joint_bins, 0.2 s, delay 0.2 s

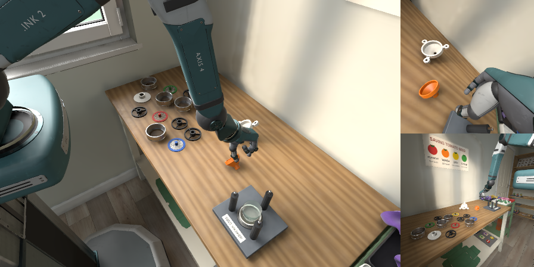R joints 9 54 113 -25 -12, 585 -78 133, 1 -13 -99, 100 0 1, 19, tips 15 23 124, 15 70 125, 6 44 74. Torso joints 823. Camera 259 -436 718, 30 62 -72, 90 -43 0

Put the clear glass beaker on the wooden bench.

139 127 127 130 141 33 128 129 128 128 128 128 128 128 128 128
